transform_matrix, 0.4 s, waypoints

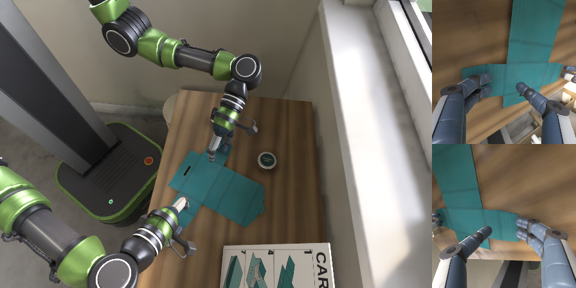R 594 -32 773, -5 40 -91, 12 -91 -41, 40, tips 0 -29 146, 12 28 146, -12 28 147. L 565 174 779, 5 -41 -91, 11 -91 41, 40, tips 0 29 145, 12 -28 147, -12 -27 146. Base. Camera 734 -75 1380, -27 39 -88, 82 58 0
right matrix: 0.992 0.118 -0.054 0.594 0.130 -0.905 0.405 -0.032 -0.001 -0.408 -0.913 0.773; gripper: 0.040; thumb: 0.000 -0.029 0.146; index: 0.012 0.028 0.146; middle: -0.012 0.028 0.147
left matrix: 0.993 0.109 0.045 0.565 0.118 -0.907 -0.405 0.174 -0.003 0.408 -0.913 0.779; gripper: 0.040; thumb: 0.000 0.029 0.145; index: 0.012 -0.028 0.147; middle: -0.012 -0.027 0.146
base: 0.000 0.000 0.000

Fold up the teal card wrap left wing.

right matrix: 0.992 0.118 -0.053 0.594 0.129 -0.905 0.404 -0.031 0.000 -0.408 -0.913 0.765; thumb: 0.000 -0.030 0.146; index: 0.012 0.028 0.147
left matrix: 0.993 0.109 0.044 0.559 0.117 -0.907 -0.405 0.229 -0.005 0.407 -0.913 0.772
